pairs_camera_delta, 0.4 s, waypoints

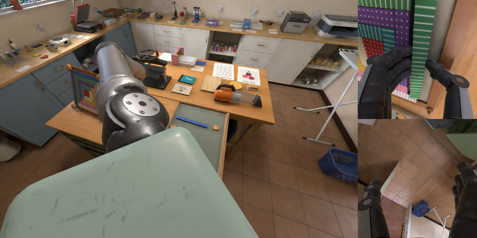R 462 370 72, 0 62 79, -44 -71 55, 126, tips 0 -75 145, 23 74 147, 0 74 147, -23 74 147. L -284 -43 916, -8 82 57, 23 -54 81, 21, tips 0 22 145, 23 -16 147, 0 -17 146, -23 -17 146. Base. Head 64 52. Camera 728, 0 -62 -79

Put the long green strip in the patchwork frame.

R: position x=+1 y=+0 z=+0 rotation rx=+0.1 ry=+0.0 rz=+0.0 | L: position x=+3 y=+0 z=-1 rotation rx=-0.1 ry=+0.2 rz=+0.0 grip=+4 thumb thumb_x=+0 thumb_y=+2 thumb_z=+0 index index_x=+0 index_y=-1 index_z=+0 middle middle_x=+0 middle_y=-2 middle_z=+0 ring ring_x=+0 ring_y=-2 ring_z=+0 | base forward=+0 left=+0 turn_left=+0.0 | head pan=-0.1 tilt=+0.0
